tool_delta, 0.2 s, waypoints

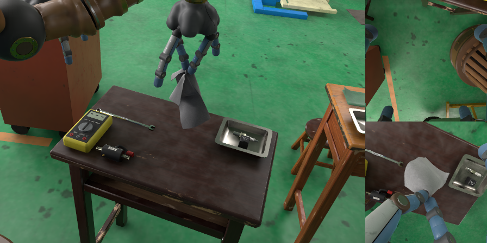R 66 469 814, 3 100 2, 74 -1 -67, 0, tips 0 -9 181, 115 0 177, 0 8 183, -115 0 177. L -354 539 995, 0 100 0, 65 0 -76, 195, tips 0 110 179, 110 0 179, 0 -110 179, -110 0 179. Camera 1460, 6 63 77, 99 -10 0

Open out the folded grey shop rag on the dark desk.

R500500504t500517490i500500500m500474485r499500500 L500500500500500500500
